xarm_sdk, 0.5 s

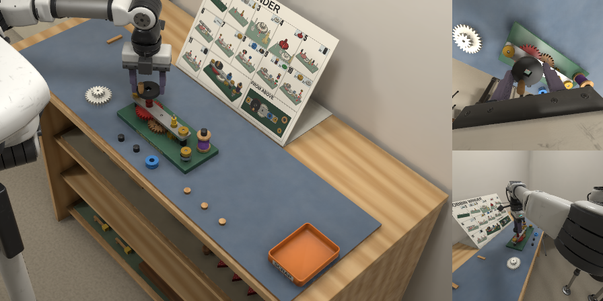R 645 49 120, 0 0 -100, 66 -75 0, 57. Base. Camera -184 -929 1235, 53 45 -72, 69 -72 5
arm.set_servo_cartesian([644.9, 48.6, 120.5, 180.0, 0.2, 41.6])
arm.set_gripper_position(439)
base.move(0.0, 0.0, 0.0)

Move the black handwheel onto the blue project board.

arm.set_servo_cartesian([664.8, 93.8, 122.6, 180.0, 0.2, 41.6])
arm.set_gripper_position(409)
